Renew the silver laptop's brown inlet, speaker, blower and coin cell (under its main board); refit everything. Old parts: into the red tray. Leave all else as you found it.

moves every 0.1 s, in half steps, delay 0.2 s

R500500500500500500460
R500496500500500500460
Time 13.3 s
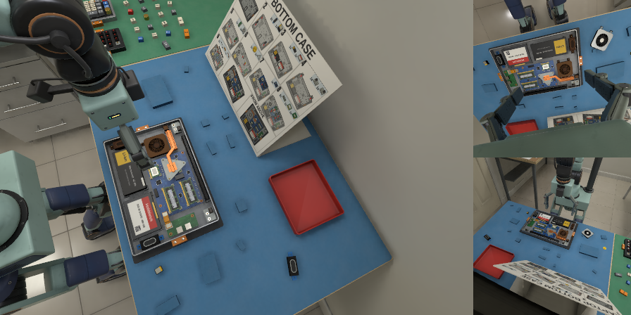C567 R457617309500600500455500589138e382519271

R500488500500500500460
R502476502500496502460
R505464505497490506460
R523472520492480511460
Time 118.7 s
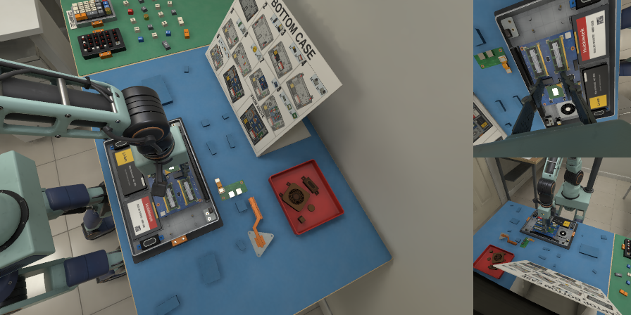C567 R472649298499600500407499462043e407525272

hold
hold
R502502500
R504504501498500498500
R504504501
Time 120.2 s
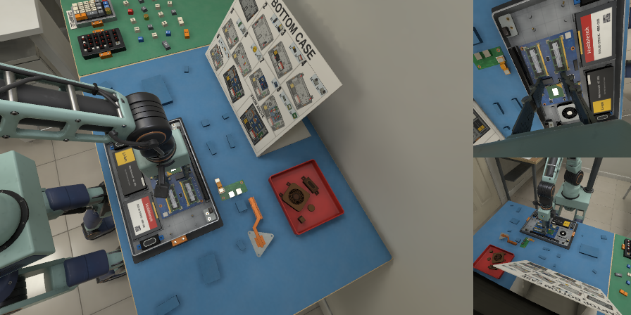C567 R473652298500600501408500461043e409526272

hold
R500500500
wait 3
R500500500500500500515
R500500500500500500508
hold
hold
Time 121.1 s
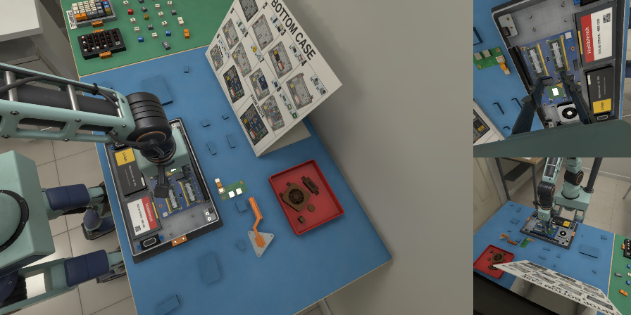C567 R473652298500600500408500461047e409526272

R500498500
R500494500
R500488500
R500480500
R500480500
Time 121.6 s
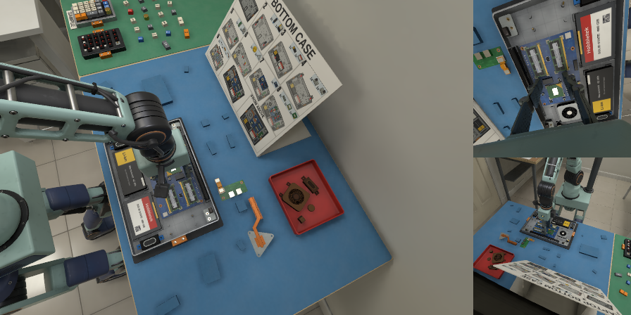C567 R472652298500600500408500461051e409526272

R500488500
hold
hold
R500494500500500502493
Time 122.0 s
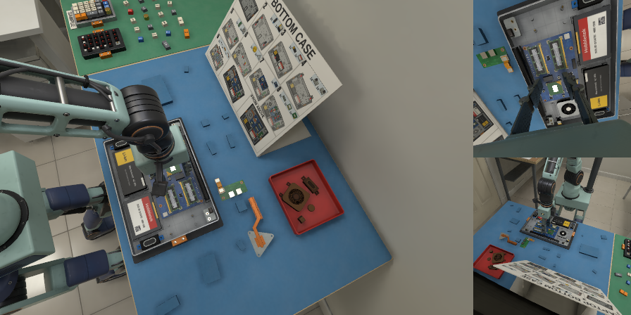C567 R473648298500600501408501461051e407525272

R504488499
R515482496
R530480492
R553484486
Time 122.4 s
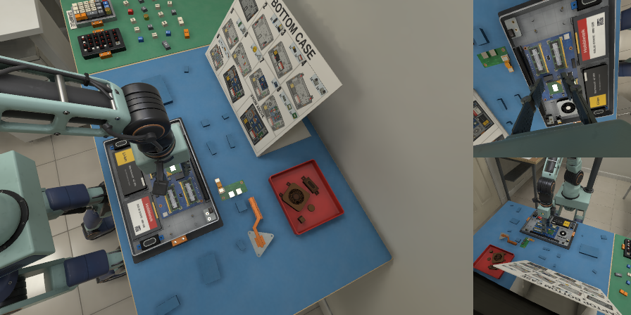C567 R473647298499600500408500461044e407525272

R578488480
R597494477
R607500474
R607508474500502500500
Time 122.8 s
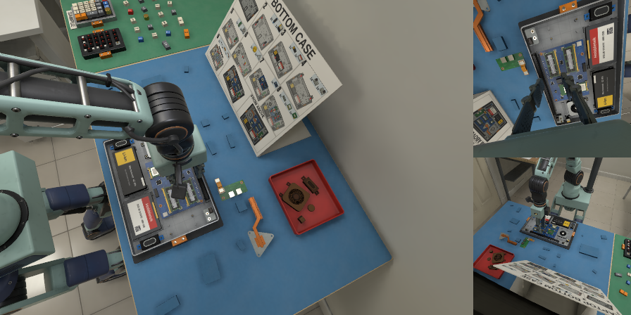C567 R484643295499600500408499461044e413528271

R597518477
R572530483
R544538489
R521532495
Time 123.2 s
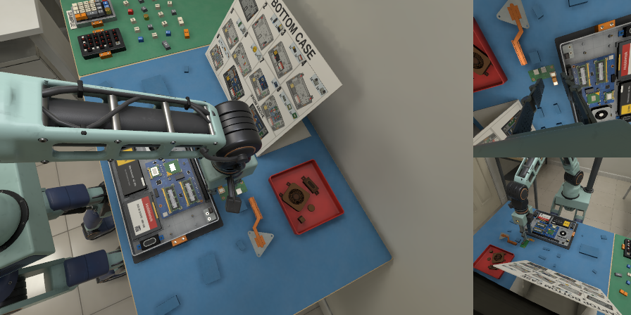C567 R504644290498600501408498462044e430538269

R506520499
R500510502
hold
hold
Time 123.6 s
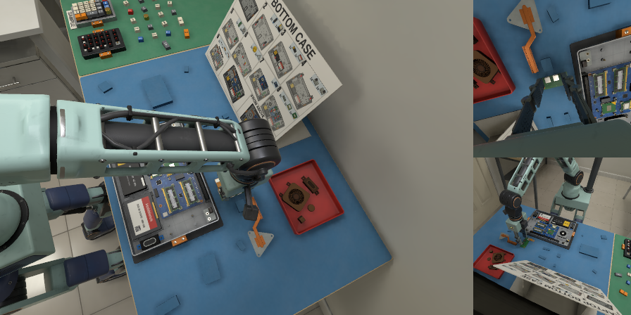C567 R513651288498600500408499462044e437543269

hold
hold
R500502502498502498500
R499506504498504498500
R499512504
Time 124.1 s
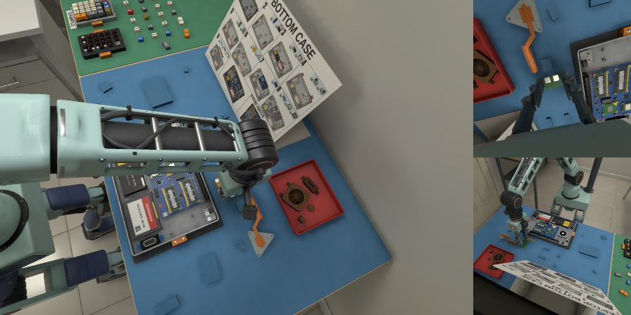C567 R513652288499600500407499462044e436543269

R500518500500502500500
R500516500
R500510500
hold
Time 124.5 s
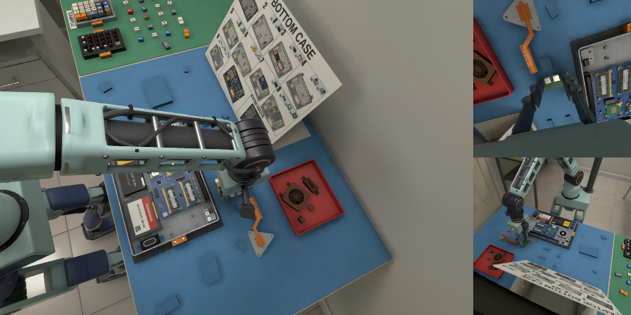C567 R513653289500600500407500464044e437544270

hold
hold
R500506500500500498486
hold
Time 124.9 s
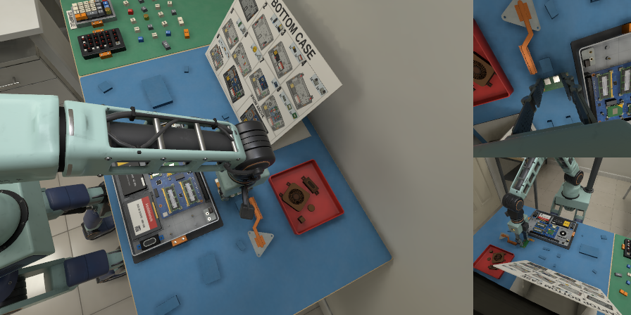C567 R513655289500600500407500464044e437544270

hold
hold
hold
hold
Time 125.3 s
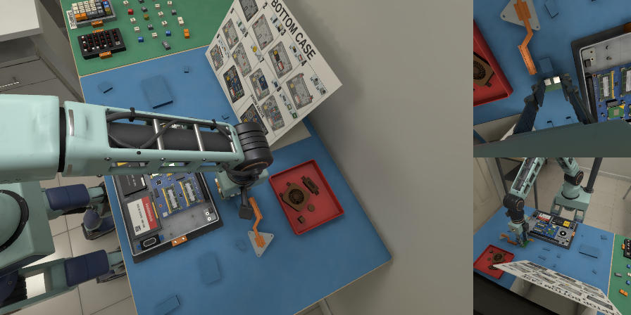C567 R513655289501600500407500464035e437544270

R500482500500500500494
R496462497
R483448489
R465450476
R436462454500498502500
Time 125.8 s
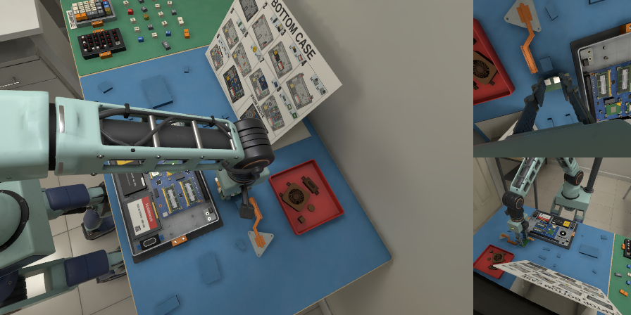C567 R513651289501600500407501464035e435542270

R413478436
R402490426
R402500428
R416514438499498504500
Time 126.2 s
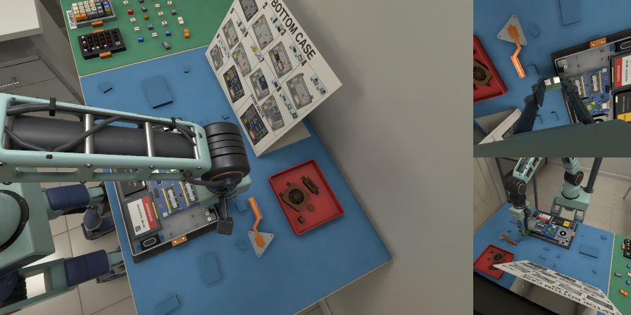C567 R500643279501600500407501463035e422532266

R435522451
R466524474
R487520492
R498512500
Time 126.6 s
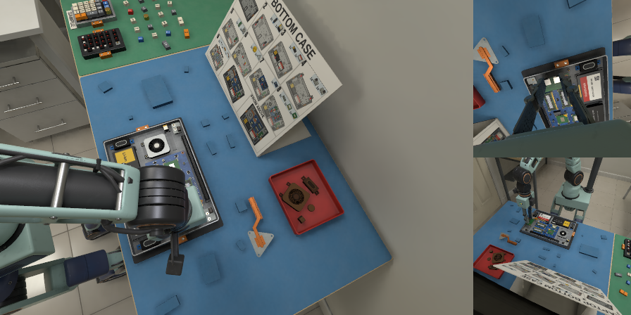C567 R481645266500600500407500462035e408526263

hold
hold
hold
hold
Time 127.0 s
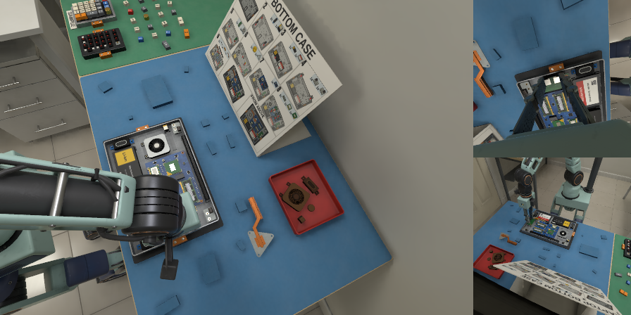C567 R480648265500600500407500462035e409526262

R502504500498498500500
R504506501
R504508501
R502508500
R500506500500498498500
hold
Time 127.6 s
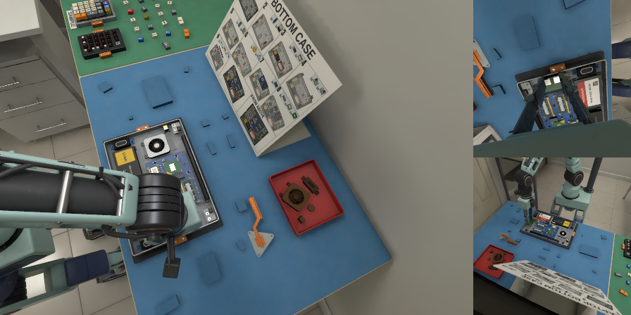C567 R480649265500600499408499462035e410526263

R500498500500500500500
R500500500
hold
hold
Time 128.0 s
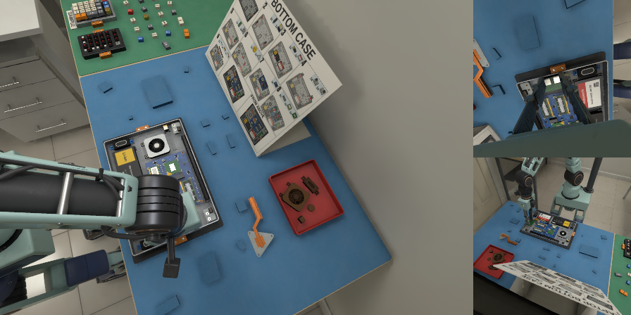C567 R480650265500600499408500461035e410526262

R500506502
R500510502
R500510502
R500508500
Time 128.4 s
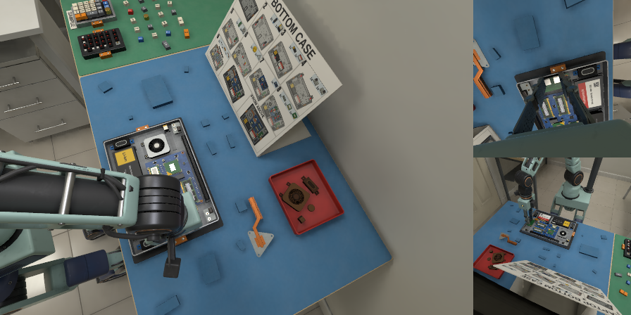C567 R480650265500600499408500461035e410527262

hold
hold
hold
R500502500500500500515
